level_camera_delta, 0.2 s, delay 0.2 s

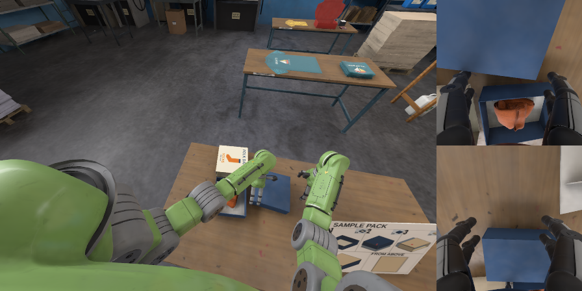R 454 746 297, 0 100 0, -24 0 -97, 112, tips 18 -64 147, 18 64 147, -18 64 146, -18 -64 146. L 194 782 296, -2 99 -15, -12 -15 -98, 126, tips 19 74 146, 18 -74 147, -18 -74 147, -18 74 146. Base. Camera 852, 0 79 61, 100 0 0

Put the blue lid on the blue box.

R500500500500500500499t500500500i500500500m500499500r500500500 L512500498500500500500t500500500i500501500m500500500r500500500
